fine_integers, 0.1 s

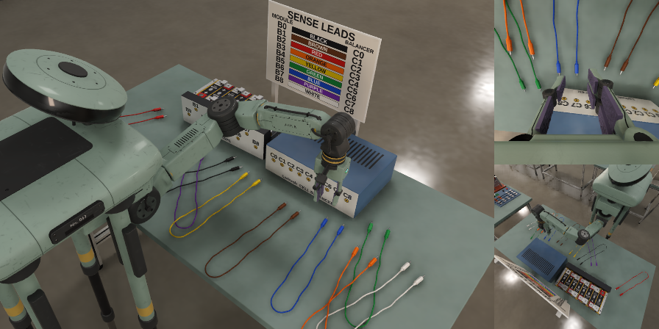R 625 -373 135, 0 0 -100, -17 99 0, 39. Base. Camera -273 -847 1138, 56 49 -67, 66 -75 0
62497,-37293,13502,-2644,31269,58,3863,0,0,0

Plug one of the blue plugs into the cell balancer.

62514,-37297,11353,-2648,31276,33,2238,-11,0,0
